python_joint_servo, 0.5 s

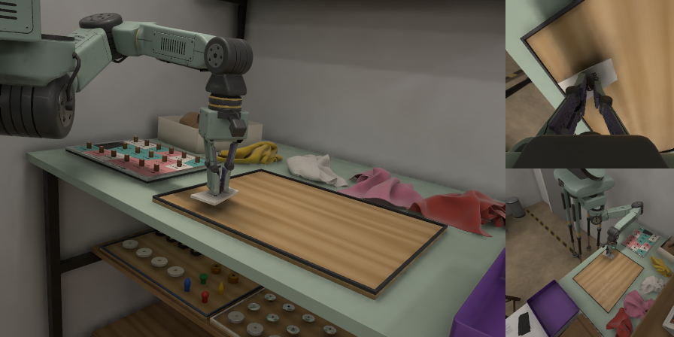R joints -59 107 79 135 70 86 26, 549 -68 60, 0 0 -100, 98 -21 0, 11. Torso joints 541. Base. Camera 97 -746 319, 60 76 -26, 80 -59 9
arm.servo_j([-1.026, 1.863, 1.375, 2.348, 1.230, 1.501, 0.446])
arm.gripper.move(0.011)
torso.move(0.541)
base.move(0.000, 0.000, 0.000)

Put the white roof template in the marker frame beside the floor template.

arm.servo_j([-1.393, 1.785, 1.274, 2.344, 1.210, 1.632, 0.783])
arm.gripper.move(0.008)
